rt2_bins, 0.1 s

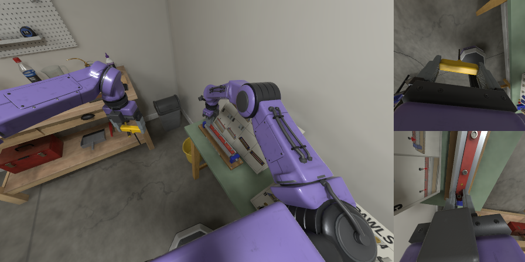R 640 -301 88, 0 1 -100, -51 86 1, 18. L 547 93 287, 0 1 -100, -43 -90 -1, 83. Base. Camera 123 -27 691, 61 -22 -76, -35 -94 0

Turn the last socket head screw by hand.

0 128 128 128 128 128 161 205 128 128 128 128 128 128 56 128 128 128
